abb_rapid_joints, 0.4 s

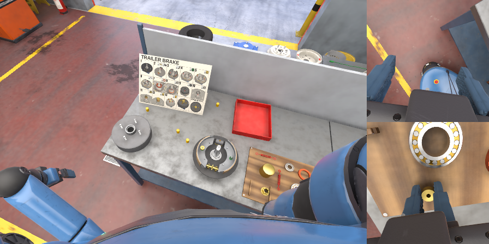R joints 84 9 81 0 -90 -144, 125 -621 16, 0 0 -100, 87 -50 0, 20. L joints 43 -6 130 6 -109 -20, 345 431 198, 26 10 -96, 34 -94 0, 94. Torso joints 837. Base. Camera 99 -12 879, 53 -9 -84, -17 -99 0
T_ROB_R: MoveAbsJ [83.7,8.6,81.2,0.1,-89.9,-143.9], vmax, fine, tool0;
T_ROB_R: g_MoveTo 19.6;
T_ROB_L: MoveAbsJ [43.1,-5.9,129.7,6.5,-108.8,-20.2], vmax, fine, tool0;
T_ROB_L: g_MoveTo 94.0;
Set_torso [837.1];
Set_base [0.0,0.0,0.0];

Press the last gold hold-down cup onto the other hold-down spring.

T_ROB_R: MoveAbsJ [77.3,3.1,94.1,0.1,-97.3,-137.6], vmax, fine, tool0;
T_ROB_R: g_MoveTo 7.8;
T_ROB_L: MoveAbsJ [43.1,-5.8,129.6,6.5,-108.8,-20.2], vmax, fine, tool0;
Set_base [0.1,-0.2,0.0];
